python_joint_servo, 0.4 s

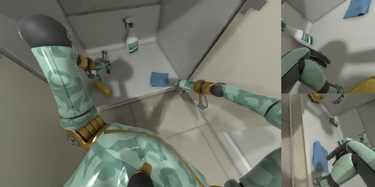R joints 121 21 34 91 17 -18 -109, 466 -34 112, 32 10 -94, 10 98 14, 30, tips 13 10 105, 13 69 106, 5 37 62. L joints 150 18 -51 112 -107 40 63, 330 393 130, -8 2 -100, -99 9 8, 56, tips 13 -5 105, 18 -73 105, 3 -74 105. Torso joints 22. Camera 111 31 576, 42 22 -88, 47 -89 0
right.servo_j([2.113, 0.358, 0.597, 1.582, 0.305, -0.309, -1.906])
right.gripper.move(0.030)
right.move_thumb(0.013, 0.010, 0.105)
right.move_index(0.013, 0.069, 0.106)
right.move_middle(0.005, 0.037, 0.062)
left.servo_j([2.622, 0.318, -0.899, 1.948, -1.860, 0.705, 1.104])
left.gripper.move(0.056)
left.move_thumb(0.013, -0.005, 0.105)
left.move_index(0.018, -0.073, 0.105)
left.move_middle(0.003, -0.074, 0.105)
torso.move(0.022)

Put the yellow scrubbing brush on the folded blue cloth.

right.servo_j([2.110, 0.358, 0.598, 1.581, 0.305, -0.308, -1.908])
right.move_index(0.012, 0.068, 0.106)
left.servo_j([2.678, 0.223, -0.877, 2.193, -1.413, 0.464, 0.529])
left.gripper.move(0.049)
left.move_thumb(0.013, -0.011, 0.105)
left.move_index(0.017, -0.070, 0.105)
left.move_middle(0.003, -0.072, 0.105)
torso.move(0.023)
